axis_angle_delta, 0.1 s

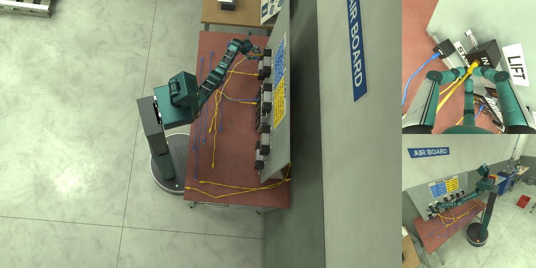R 670 392 238, 72 -28 -64, -1 -92 39, 19, tips 0 -18 152, 15 9 152, -15 9 152. Base. Camera -68 -609 2122, 11 28 -95, 96 -28 3

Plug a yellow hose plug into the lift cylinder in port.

position: -0.1 -0.1 -0.3; rotation: -0.29 -0.96 0.01 4.1; thumb: 0.0 0.0 0.0; index: 0.0 0.0 0.0; middle: 0.0 0.0 0.0
base: 0.0 0.0 0.0
